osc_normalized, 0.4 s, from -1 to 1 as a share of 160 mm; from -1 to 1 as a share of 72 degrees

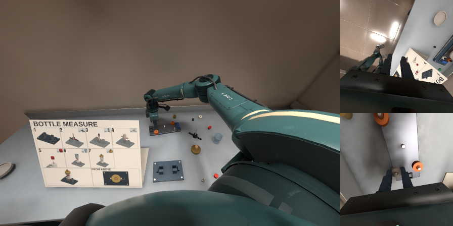R 567 -260 36, 0 -1 -100, -91 41 0, 25. L 441 396 335, -1 0 -100, 93 -38 -1, 24. Base. Head -35 41. Camera 98 -48 570, 62 -43 -66, -57 -82 0

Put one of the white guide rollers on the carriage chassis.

[0.000, 0.001, -0.051, 0.000, 0.000, 0.000, 0.72, 0.000, 0.000, 0.000, 0.000, 0.000, 0.000, 0.57, 0.000, 0.000, 0.000, 0.000, 0.000]
